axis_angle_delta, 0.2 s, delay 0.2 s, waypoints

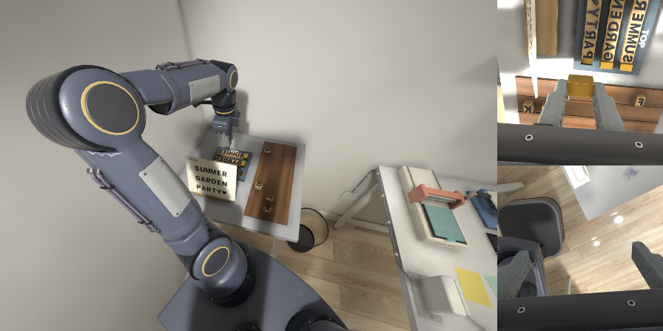R 296 -419 1235, 0 0 -100, 0 -100 0, 110. L 366 376 1035, 0 0 -100, 92 38 0, 27. Base. Head 36 52. Camera 32 44 1484, 50 36 -79, 59 -81 0

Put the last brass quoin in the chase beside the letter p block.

right position: 0.0 0.0 0.0
left position: 3.7 -0.9 -4.1; rotation: -0.09 -0.02 1.00 3.6; gripper: 1.8
base: 0.0 0.0 0.0
head: -0.1 0.0
